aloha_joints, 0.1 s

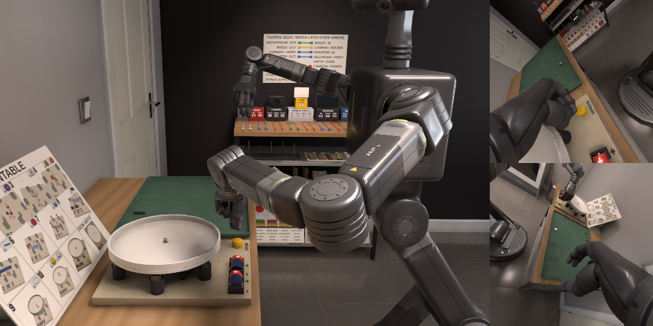R joints 60 86 -42 79 -59 97 109, 356 -507 264, 0 0 -100, 32 95 0, 36, tips 15 21 124, 24 72 125, 6 72 125, -10 40 66, -21 39 60. L joints 60 47 -72 109 91 -61 -37, 380 99 72, -1 0 -100, -1 100 0, 0, tips 14 -51 115, 20 -39 113, 5 -39 108, -10 -40 66, -21 -39 60. Torso joints 359. Base. Camera 356 1051 524, 1 -96 -28, -100 -1 1
[1.055, 0.825, -1.265, 1.900, 1.587, -1.061, -0.641, 0.00, 0.014, -0.051, 0.115, 0.020, -0.039, 0.113, 0.005, -0.039, 0.108, -0.010, -0.040, 0.066, -0.021, -0.039, 0.060, 1.043, 1.498, -0.729, 1.387, -1.029, 1.694, 1.896, 0.38, 0.015, 0.021, 0.124, 0.024, 0.072, 0.125, 0.006, 0.072, 0.125, -0.010, 0.040, 0.066, -0.021, 0.039, 0.060, 0.359, 0.000, 0.000, 0.000]

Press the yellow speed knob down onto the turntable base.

[1.055, 0.825, -1.265, 1.900, 1.587, -1.062, -0.641, 0.01, 0.013, -0.019, 0.124, 0.019, -0.036, 0.109, 0.005, -0.029, 0.097, -0.010, -0.040, 0.066, -0.021, -0.039, 0.059, 1.043, 1.498, -0.729, 1.387, -1.029, 1.694, 1.896, 0.38, 0.016, 0.021, 0.124, 0.024, 0.072, 0.125, 0.006, 0.072, 0.125, -0.010, 0.041, 0.065, -0.021, 0.039, 0.059, 0.359, 0.000, 0.000, 0.000]
